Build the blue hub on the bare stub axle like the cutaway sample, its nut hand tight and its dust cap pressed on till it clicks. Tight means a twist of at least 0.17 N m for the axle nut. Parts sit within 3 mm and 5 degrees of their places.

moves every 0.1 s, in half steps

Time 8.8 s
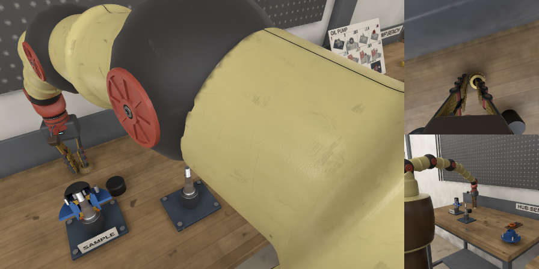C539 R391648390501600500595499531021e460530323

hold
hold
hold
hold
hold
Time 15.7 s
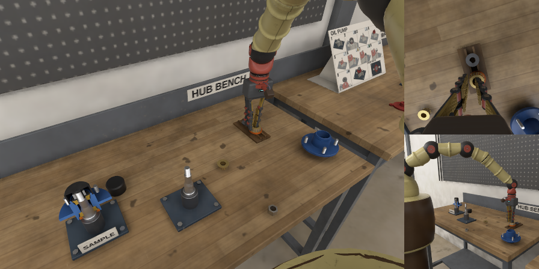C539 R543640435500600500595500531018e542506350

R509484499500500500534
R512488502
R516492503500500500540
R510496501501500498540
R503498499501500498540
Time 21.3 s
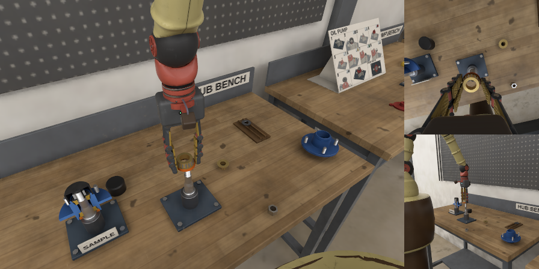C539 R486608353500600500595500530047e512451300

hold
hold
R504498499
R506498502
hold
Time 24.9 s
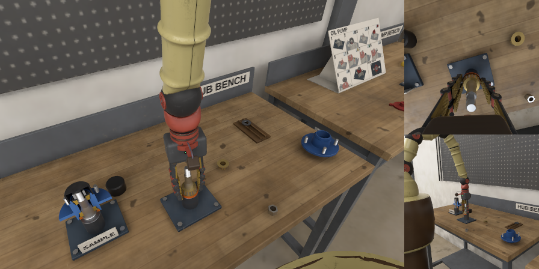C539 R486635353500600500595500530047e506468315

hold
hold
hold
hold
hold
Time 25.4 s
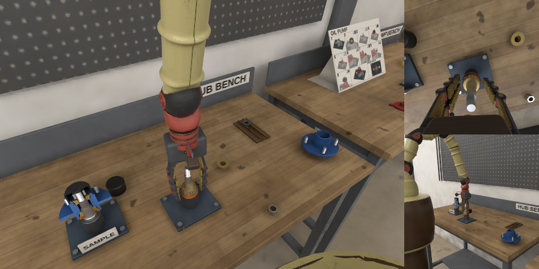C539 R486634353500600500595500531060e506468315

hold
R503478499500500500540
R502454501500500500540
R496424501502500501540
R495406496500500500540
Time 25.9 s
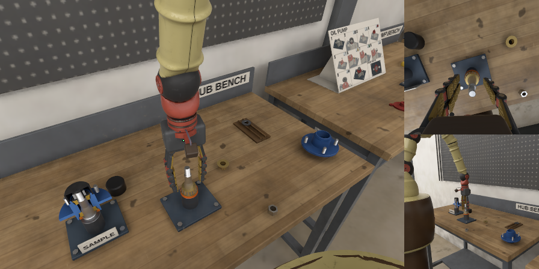C539 R486623353500600501595500531065e508462310

R499406497500500500540
R510422501498500499540
R530444511498500499540
R552464522498500499540
R575478534500500500538
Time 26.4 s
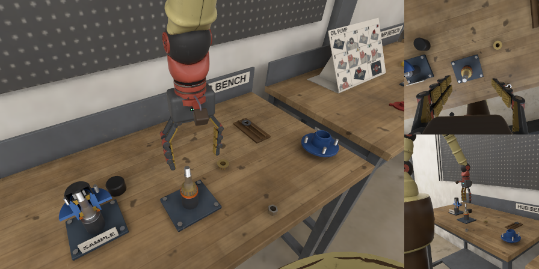C539 R493607357500600500595500531107e515450302

R591486543
R598494548
R600500550
R602504549
R605506552
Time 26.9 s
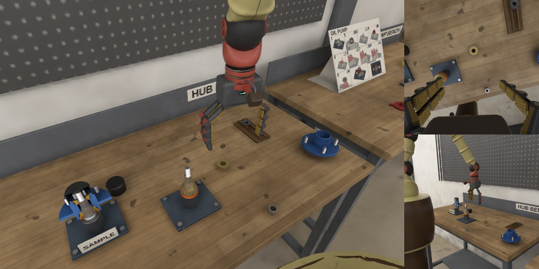C539 R519607370499600500595501531132e529452308

R604508549
R598508548
R594510546
R594512546
R597512545
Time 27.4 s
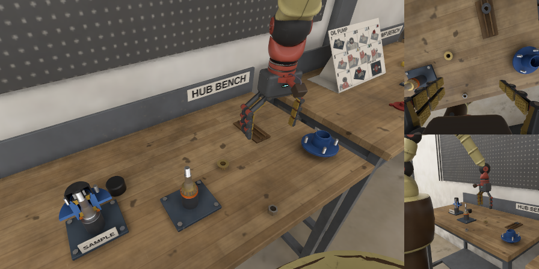C539 R546610384499600500595501531132e542458317

R599514546
R601516546
R603520547
R599524546
R592526541
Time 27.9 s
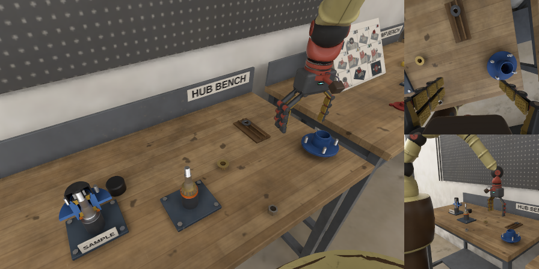C539 R573617398499600500595501531132e557468326

R589526543
R591528545
R586534546
R575540540
R552540527
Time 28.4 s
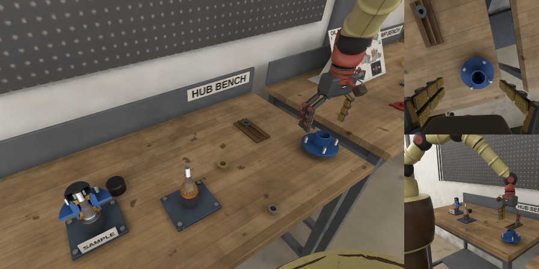C539 R596626410499600500595501531132e571484335

R531536514
R513526504
R503514499
R499506497501500498500
hold
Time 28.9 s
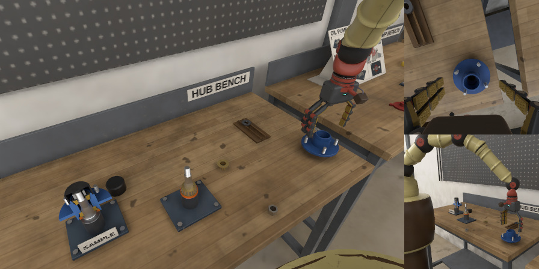C539 R599632411500600500595500531132e573491337

hold
hold
hold
R497496497
R495494496
hold
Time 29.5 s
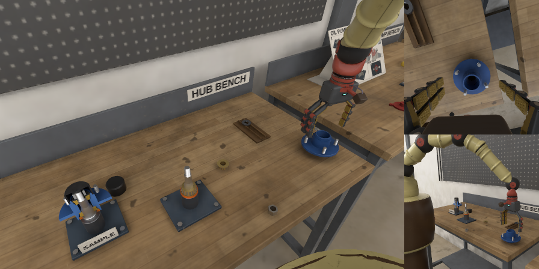C539 R599632411500600500595500531132e573491338

R497496497
hold
hold
R499516496
R498538493
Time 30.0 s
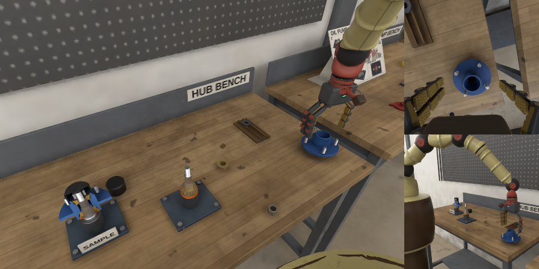C539 R599635411500600500595500531132e573492338

R499556491
R501560496
R499556496
R497546497
R497530497
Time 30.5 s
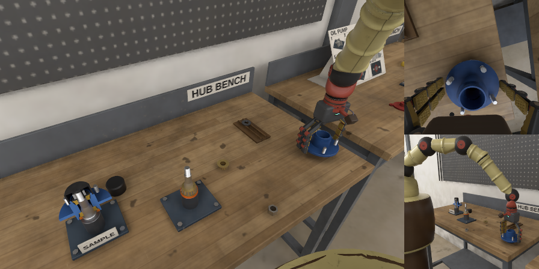C539 R599650411500600500595500531132e575503342

R498518493
R499506496
hold
hold
R499496497500500500478
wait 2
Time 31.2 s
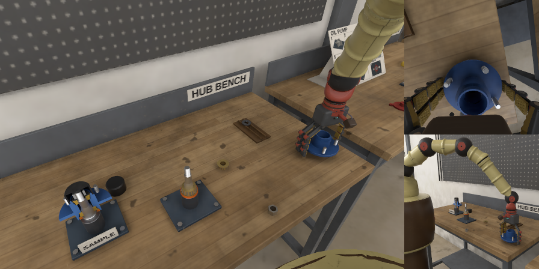C539 R599653410500600500595500531132e575506342

hold
hold
hold
hold
hold
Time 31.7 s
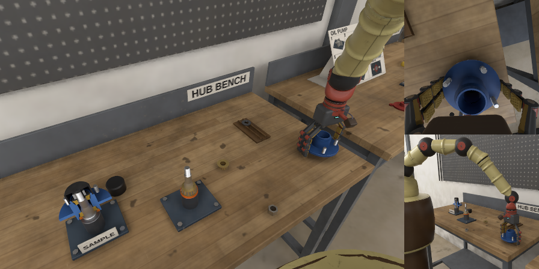C539 R599652410500600500595499531122e575505342

hold
hold
R494484494
R488470490
R475450486
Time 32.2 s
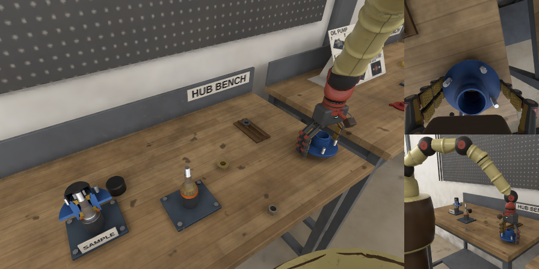C539 R597651409500600500595500531122e574503341

R460434481
R441422469
R427426460
R420432460
R419440458
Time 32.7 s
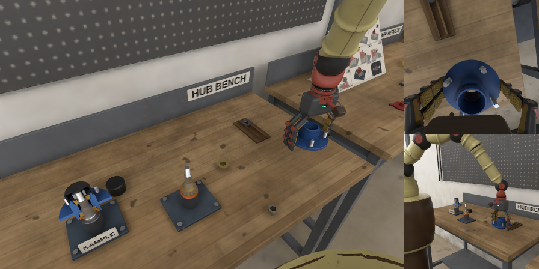C539 R579634400501600501595499531122e564484335

R418446460
R415452457
R413456456
R410454459
R410456459
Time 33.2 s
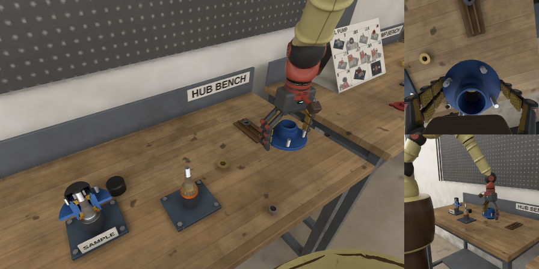C539 R556624388501600501595499531122e550470327

R412456460
R411458455
R410456453
R408458452
R406460454
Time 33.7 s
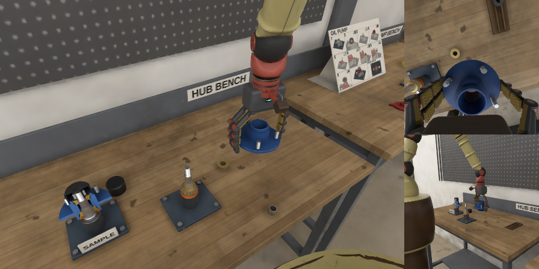C539 R534616377501600501595499531122e537459317

R406462454499500502500
R407464454
R407466454
R406468454
R406470452
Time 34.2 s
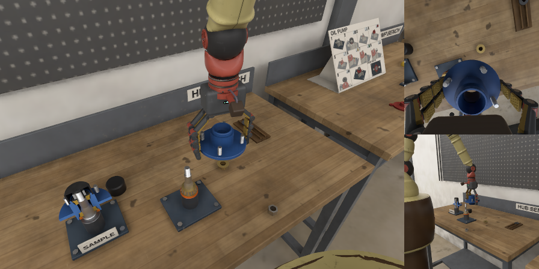C539 R506609363501600501595499530122e524452307

R411472451
R420480456
R431486466
R451498474
R469506484
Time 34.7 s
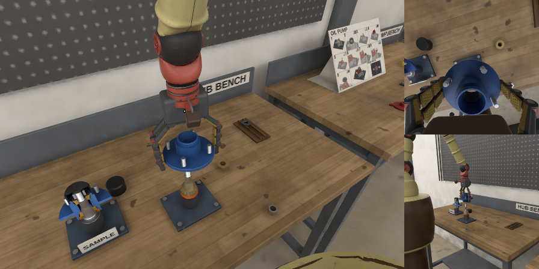C539 R487608353501600501595499530122e514450300

R486508491
R497504497
R503498499
hold
hold
hold
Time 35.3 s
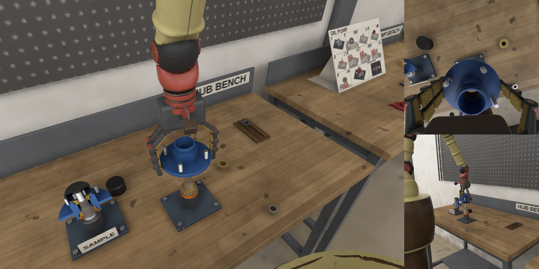C539 R486611353500600500595500531122e512452301

hold
R504490501
R506490502
R506490500
hold
hold
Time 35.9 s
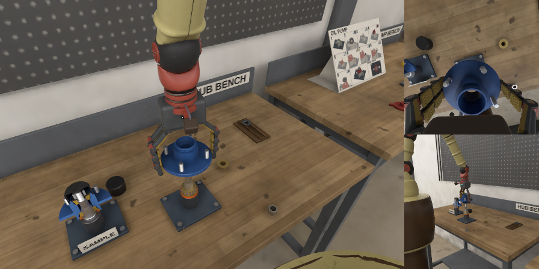C539 R486611353500600500595500531122e512452302

hold
R502504501
R502520501
R503542499
R503556499
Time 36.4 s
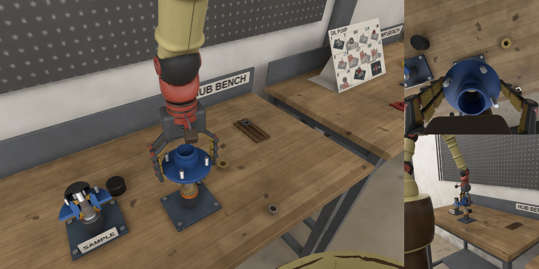C539 R486619353500600500595500530122e510457305

R504562495
R501556496
R503544497
R503530499
R503516499
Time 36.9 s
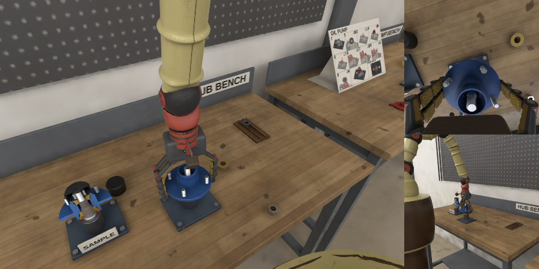C539 R486635353500600500595500531122e506468314

R503508497
R503504499
R502502501
hold
R503498499
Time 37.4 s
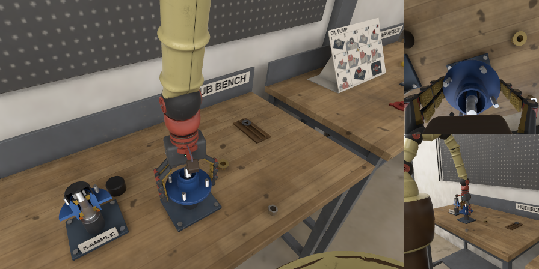C539 R486637353500600500595500531122e505470316

hold
hold
R503490499
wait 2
R503490499
R503488497
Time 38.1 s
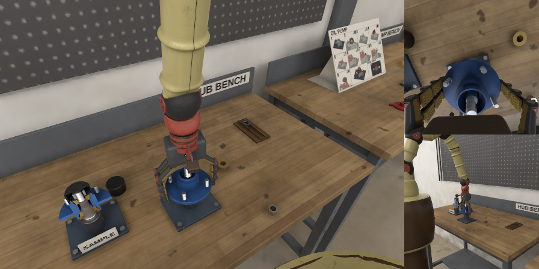C539 R486637353500600500595500531122e505470316

hold
hold
hold
R502496501500500500514
hold
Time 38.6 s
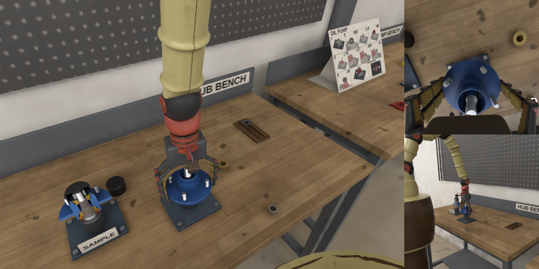C539 R486637353500600500595500531122e505470316

R503496499
hold
hold
hold
hold
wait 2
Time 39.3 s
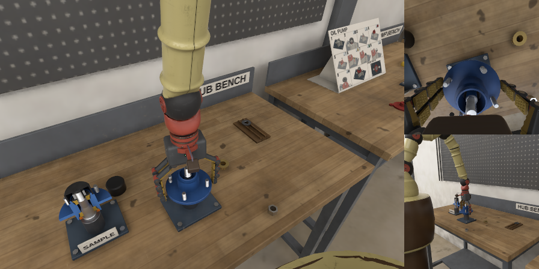C539 R486637353500600500595500531132e505470316

R503494499
R503480499
R500462500
R501432498
R501408496500500500460
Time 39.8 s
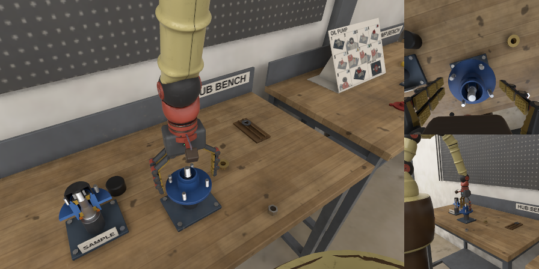C539 R486629353500600500595500531132e507464311

R503400499500500500460
R509406505500500500460
R519420521498500499500
R530434539
R543456562498500499460
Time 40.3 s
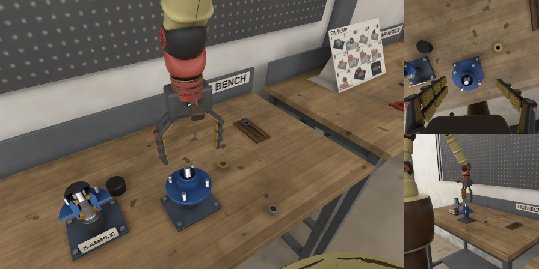C539 R490605359500600501595500531117e515451301

R553476579498500499460
R560500584501502498460
R561520580501502498462
R555542572
R548558567
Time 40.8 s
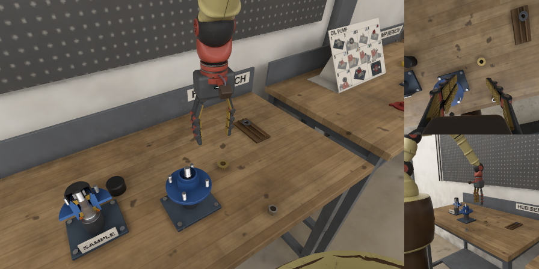C539 R505610381500600499595500530071e522458314

R541574557
R535584542
R524590524
R515588513
R507572504
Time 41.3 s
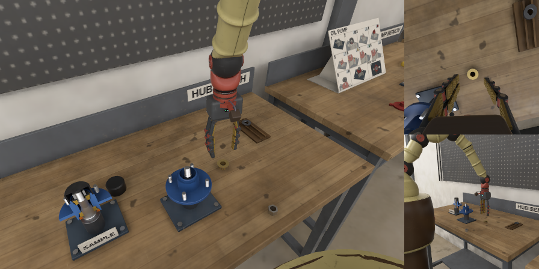C539 R512634391500600499595500530065e524476330

R502554501
R501534498
R501520496
R501508498
hold
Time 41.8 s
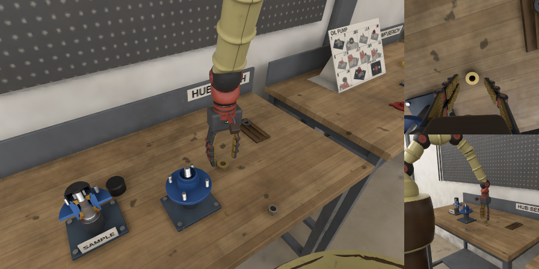C539 R512641391500600500595500530065e523483334

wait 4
R499496497
hold
hold
hold
R504512499500500500486
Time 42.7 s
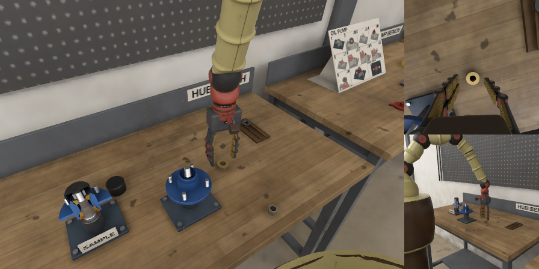C539 R512641391500600500595500530065e523483334

R506528500
R504530499
R502518501
R501506498
hold
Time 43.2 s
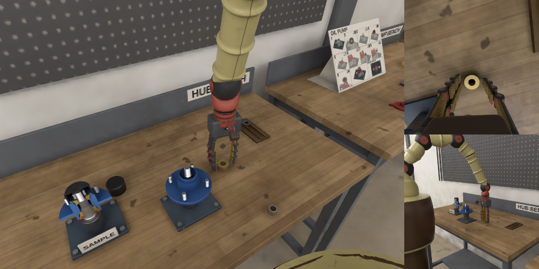C539 R512647391501600500595500530056e523488336

hold
R501496498502498501476
hold
R503498499500500500500
hold
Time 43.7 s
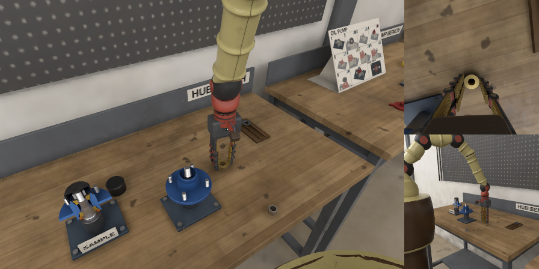C539 R512647391500600501595499531039e523488336

hold
R501498498
hold
hold
R501480498
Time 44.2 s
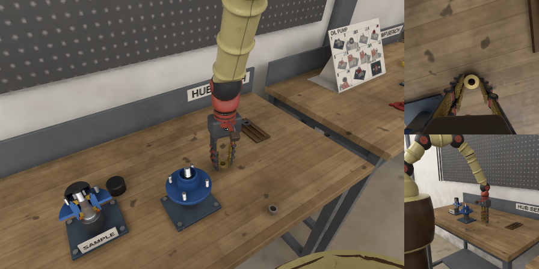C539 R512647391500600501595499531038e523488336

R499460496
R491434489
R482420476
R475414465
R473418454
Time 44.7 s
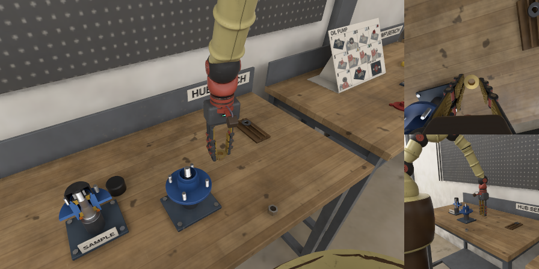C539 R509631386500600501595499531038e522474327

R466422447
R460422441
R458426439
R460432435
R458442432
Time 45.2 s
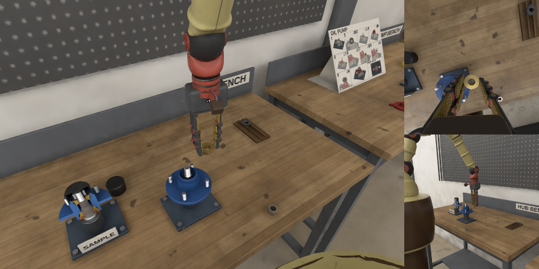C539 R498611371501600501595499531038e518456310

R457448430
R459460431
R463474436
R473496454
R484512472
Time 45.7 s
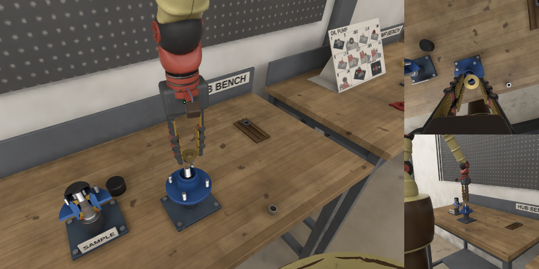C539 R488603355501600501595499531038e515448297

R495518490
R500514500
hold
R503498497
hold
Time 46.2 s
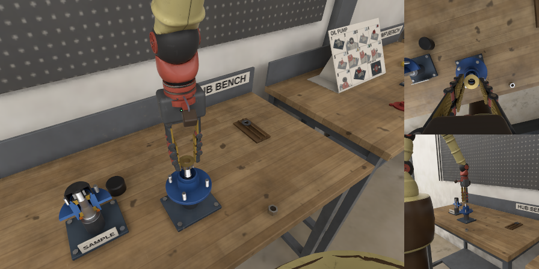C539 R486607353501600500595499531038e513450299

hold
hold
hold
R504498501
hold
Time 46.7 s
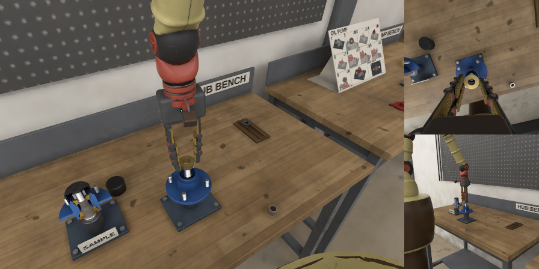C539 R486607353501600500595499531038e513450299

R504496499
hold
hold
hold
R503500499
R503504499
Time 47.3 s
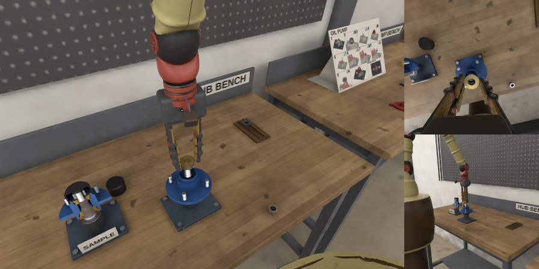C539 R487607353501600500595499531038e513450299

R503506499
R503508499
R503508499
R503508499
R503508499
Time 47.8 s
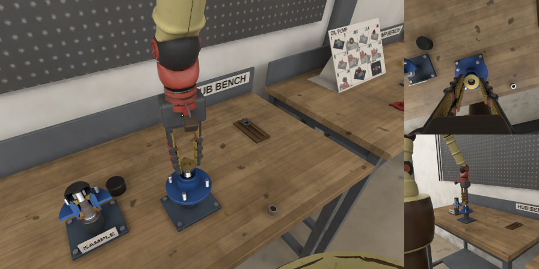C539 R487610353501600500595499531038e512452301

R503508499
R503506499
R503506499
R503506499
R502508501
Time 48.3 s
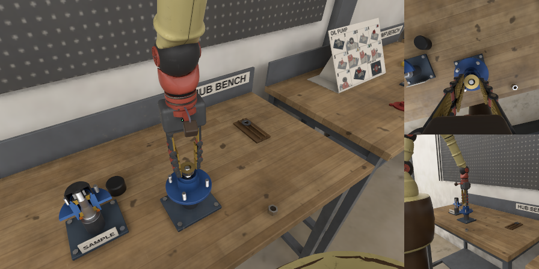C539 R486613353501600500595499531038e511454303

R502508501
R503508499
R503506499
R503506499
hold
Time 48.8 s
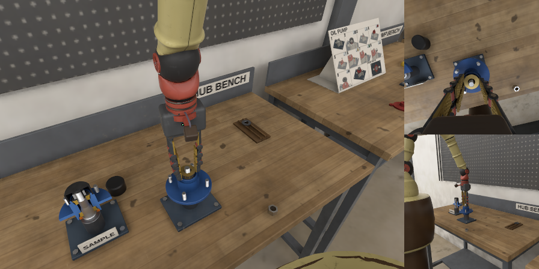C539 R486615353501600500595499531038e511456304

hold
hold
hold
R504498501500500500514
R504498501502500501513
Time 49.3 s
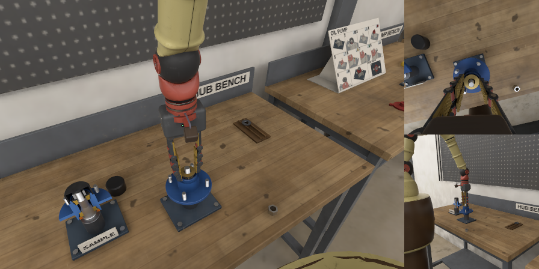C539 R486616353501600500595499531038e511456305

hold
hold
hold
R501496496
hold
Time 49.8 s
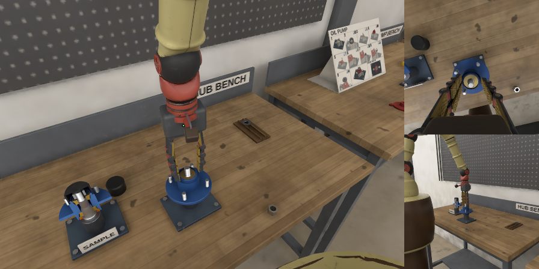C539 R487616354500600501595499531051e511456305

hold
hold
hold
R503480499499500502512
R503462503
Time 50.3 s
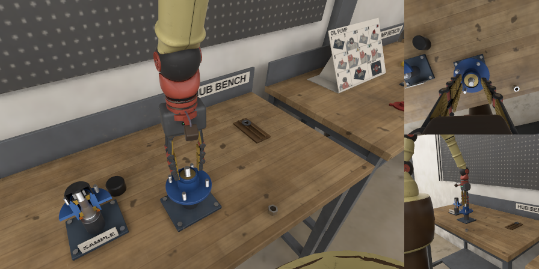C539 R486614354500600501595500531051e511455304

R513458519500502500500
R527468536
R538484560498504499500
R548496582500508500500
R553506590500514500500
